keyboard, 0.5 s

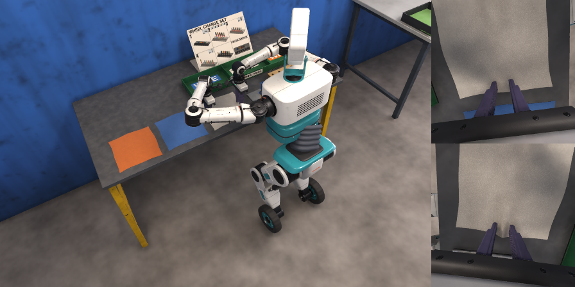R 29 1430 1560, 0 100 0, -45 0 89, 30. L -160 1430 1466, 0 100 0, 45 0 -89, 30. Base. Camera 2264, -6 76 65, 100 8 0

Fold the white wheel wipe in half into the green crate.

R> x10 L> x10
